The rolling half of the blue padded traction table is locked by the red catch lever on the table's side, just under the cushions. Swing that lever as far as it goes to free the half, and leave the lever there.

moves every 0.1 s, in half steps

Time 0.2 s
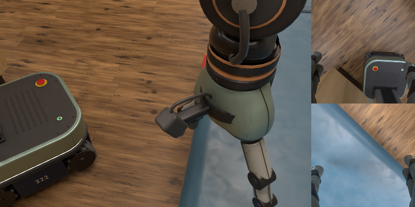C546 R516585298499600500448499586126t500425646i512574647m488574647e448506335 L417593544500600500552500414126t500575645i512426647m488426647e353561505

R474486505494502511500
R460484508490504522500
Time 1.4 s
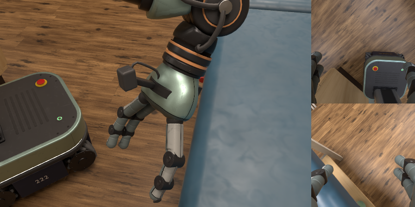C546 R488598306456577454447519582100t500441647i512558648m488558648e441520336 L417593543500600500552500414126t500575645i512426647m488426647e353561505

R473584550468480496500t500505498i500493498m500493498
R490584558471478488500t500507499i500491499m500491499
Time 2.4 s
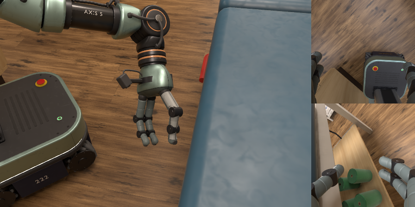C546 R497627343510563423438565545054t500461646i512533647m488533647e424553365 L417593544500600500552500414126t500575645i512426647m488426647e353561505

R535514589490474472500t500512500i500495500m500495500
R537506593489472470500t500511500i500495500m500495500
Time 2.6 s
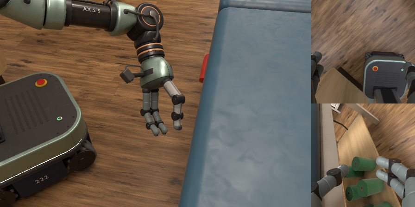C546 R501629352523558422441572537042t500469646i512529647m488529647e422556372 L417593544500600500552500414126t500575645i512426647m488426647e353561505

R533498595492472471500t500505500i500495500m500495500
R528492597493474473500t500504499i500496499m500496499
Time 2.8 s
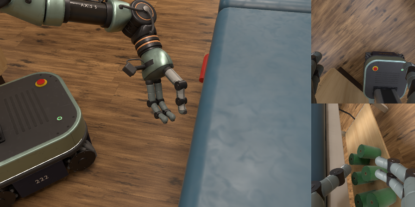C546 R505628362536553424446579529037t500473646i512526647m488526647e420559379 L417593544500600500552500414126t500575645i512426647m488426647e353561505

R521490602493474473500t500509497i500492498m500492498
R519488607493472473500t500501500i500499500m500499500
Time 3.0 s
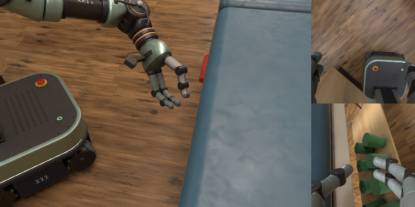C546 R507627373548548426451584523029t500477644i512523645m488523645e417560385 L417593544500600500552500414126t500575645i512426647m488426647e353561505

R519484607494472474500t500504500i500497500m500497500
R520480609494472476500t500497501i500502501m500502501
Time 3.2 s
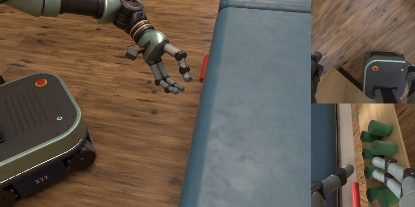C546 R510625384559541430457589516028t500477645i512523646m488523646e415561392 L417593544500600500552500414126t500575645i512426647m488426647e353561505

R516478604495474478500t500498501
R513480592498476479500
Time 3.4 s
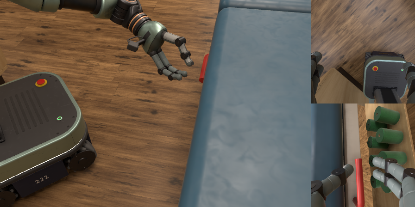C546 R512623395568536436462592511031t500475645i512523646m488523646e413562397 L417593544500600500552500414126t500575645i512426647m488426647e353561505

R509484568498482486500
R507488538499488492500
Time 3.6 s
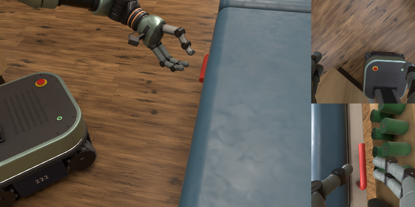C546 R513622401573532439466594509032t500475646i512524646m488524646e412562401 L417593544500600500552500414126t500575645i512426647m488426647e353561505

R503494516
hold
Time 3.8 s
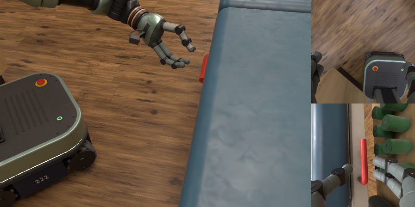C546 R513622402574531440467594508032t500474646i512524646m488524646e412562402 L417593544500600500552500414126t500575645i512426647m488426647e353561505

hold
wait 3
R498496496
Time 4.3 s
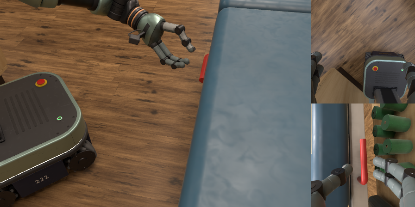C546 R513622402574531440467594508032t500474646i512524646m488524646e412562402 L417593544500600500552500414126t500575645i512426647m488426647e353561505

hold
hold
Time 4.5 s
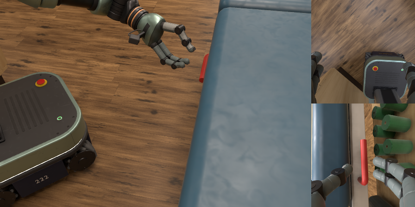C546 R513621402574531440467594508032t500474646i512524646m488524646e412562402 L417593544500600500552500414126t500575645i512426647m488426647e353561505

hold
R512506486
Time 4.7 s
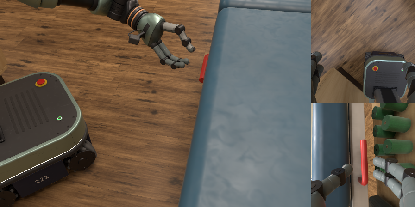C546 R513621402574531440466594508032t500474646i512524646m488524646e412562402 L417593544500600500552500414126t500575645i512426647m488426647e353561505

R526514474
R536520467
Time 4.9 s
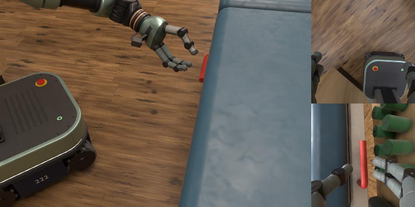C546 R516623399574531440467594508032t500474646i512524646m488524646e415561401 L417593544500600500552500414126t500575645i512426647m488426647e353561505

R538520467
R534516468
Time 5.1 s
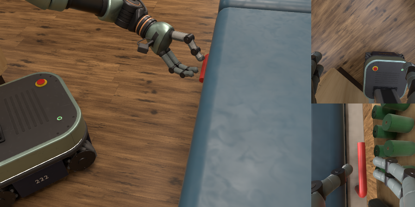C546 R520625396574531440467594508032t500474646i512524646m488524646e420560401 L417593544500600500552500414126t500575645i512426647m488426647e353561505

R528510473t500505500i500496500m500496500
R517506484
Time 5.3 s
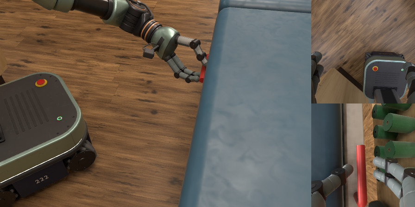C546 R523627393574531440467594508030t500476645i512523646m488523646e423559400 L417593544500600500552500414126t500575645i512426647m488426647e353561505

R510500492t500505500i500495500m500495500
Rt500504500i500495500m500495500
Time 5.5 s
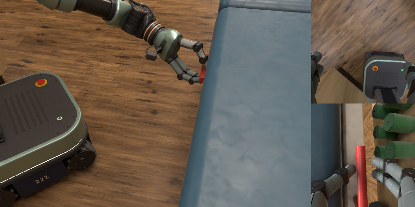C546 R524627392574531440467594508023t500480645i512520646m488520646e425559401 L417593544500600500552500414126t500575645i512426647m488426647e353561505

Rt500504500i500496500m500496500
Rt500504500i500495500m500495500
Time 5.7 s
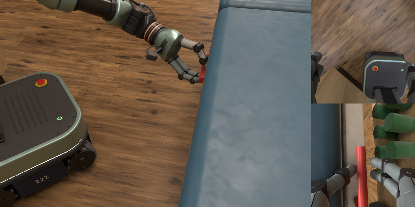C546 R524627392574531440467594508018t500482645i512518646m488518646e425559400 L417593544500600500552500414126t500575645i512426647m488426647e353561505

Rt500499500i500495500m500495500
Rt500499500
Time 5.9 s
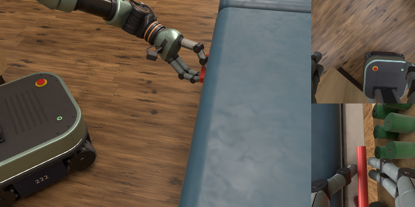C546 R524627392574531440467594508015t500483646i512515646m488515646e425559400 L417593544500600500552500414126t500575645i512426647m488426647e353561505

Ri500495500m500495500
Ri500495500m500495500
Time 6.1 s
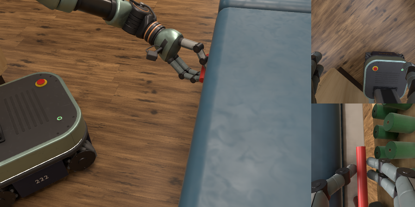C546 R524627392574532440466594508014t500482646i512513647m488513646e425559400 L417593544500600500552500414126t500575645i512426647m488426647e353561505

R498498501i500499500m500495500
Ri500501500m500495500
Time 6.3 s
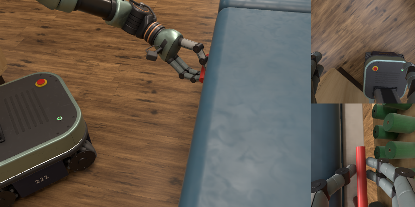C546 R524627392574532440466594508012t500482646i512512647m488510647e425559400 L417593544500600500552500414126t500575645i512426647m488426647e353561505

Rm500495500
Rt500501499i500498499m500499499
